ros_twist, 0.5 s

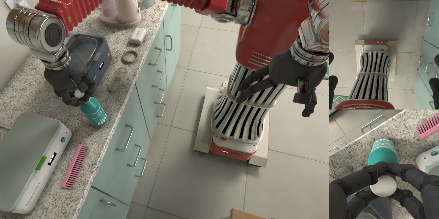R 532 -590 167, -4 -6 -100, 88 -47 -1, 0, tips 21 -1 143, 18 11 145, -18 10 145, -18 -12 146. L 463 -89 229, 0 0 -100, 0 -100 0, 126, tips 18 74 147, 18 -74 147, -18 -74 147, -18 74 147. Camera 788 -248 661, -47 -17 -87, -27 96 -4

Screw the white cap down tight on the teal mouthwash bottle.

right_twist: {linear: {x: -0.001, y: 0.001, z: -0.002}, angular: {x: 0.00, y: 0.00, z: -0.05}}
right_gripper: {position: 0.000}
right_thumb: {thumb_x: 0.000, thumb_y: 0.000, thumb_z: 0.000}
right_index: {index_x: 0.000, index_y: 0.000, index_z: 0.000}
right_middle: {middle_x: 0.000, middle_y: 0.000, middle_z: 0.000}
right_ring: {ring_x: 0.000, ring_y: 0.000, ring_z: 0.000}
left_twist: {linear: {x: 0.000, y: 0.000, z: 0.000}, angular: {x: 0.00, y: 0.00, z: 0.00}}
left_gripper: {position: 0.126}
left_thumb: {thumb_x: 0.000, thumb_y: 0.000, thumb_z: 0.000}
left_index: {index_x: 0.000, index_y: 0.000, index_z: 0.000}
left_middle: {middle_x: 0.000, middle_y: 0.000, middle_z: 0.000}
left_ring: {ring_x: 0.000, ring_y: 0.000, ring_z: 0.000}
